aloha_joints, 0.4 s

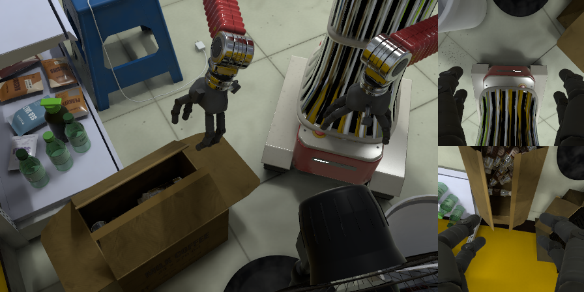R joints 21 37 -32 92 12 -77 -26, 525 -383 550, 34 -31 -89, 56 83 -8, 81, tips 18 -50 147, 18 47 147, -18 47 147, -18 -47 147. L joints 17 -6 -36 90 1 -101 126, 399 -5 545, 0 0 -100, 0 -100 0, 126, tips 18 74 147, 18 -74 147, -18 -74 147, -18 74 147. Torso joints 324. Camera 1101 -135 1407, -53 -17 -83, -29 96 -1
[0.298, -0.103, -0.626, 1.577, 0.012, -1.768, 2.207, 1.00, 0.018, 0.074, 0.147, 0.018, -0.074, 0.147, -0.018, -0.074, 0.147, -0.018, 0.074, 0.147, 0.370, 0.640, -0.560, 1.614, 0.212, -1.340, -0.457, 0.64, 0.018, -0.050, 0.147, 0.018, 0.047, 0.147, -0.018, 0.047, 0.147, -0.018, -0.047, 0.147, 0.324]

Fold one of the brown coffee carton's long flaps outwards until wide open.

[0.298, -0.103, -0.626, 1.577, 0.012, -1.768, 2.207, 1.00, 0.018, 0.074, 0.147, 0.018, -0.074, 0.147, -0.018, -0.074, 0.147, -0.018, 0.074, 0.147, 0.406, 0.596, -0.564, 1.567, 0.131, -1.347, -0.395, 0.64, 0.018, -0.048, 0.147, 0.018, 0.048, 0.147, -0.018, 0.048, 0.147, -0.018, -0.048, 0.147, 0.324]
